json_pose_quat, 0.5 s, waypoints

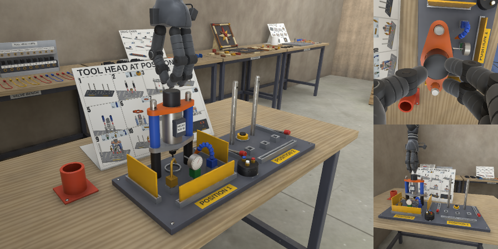R 791 -30 1069, 0 0 -100, -98 -18 0, 21, tips 0 -22 177, 15 21 179, -15 21 178. Base. Camera 180 291 1213, 80 -48 -36, -51 -86 0
{"arm": {"position": [0.791, -0.030, 1.069], "rotation": [0.003, -0.769, 0.639, 0.000], "gripper": 0.021, "thumb": [0.000, -0.022, 0.177], "index": [0.015, 0.021, 0.179], "middle": [-0.015, 0.021, 0.178]}, "base": [0.000, 0.000, 0.000]}

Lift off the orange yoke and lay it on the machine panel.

{"arm": {"position": [0.791, -0.030, 1.043], "rotation": [0.002, -0.773, 0.635, 0.000], "gripper": 0.070, "thumb": [0.000, -0.047, 0.177], "index": [0.015, 0.046, 0.178], "middle": [-0.015, 0.046, 0.178]}, "base": [0.000, 0.000, -0.001]}
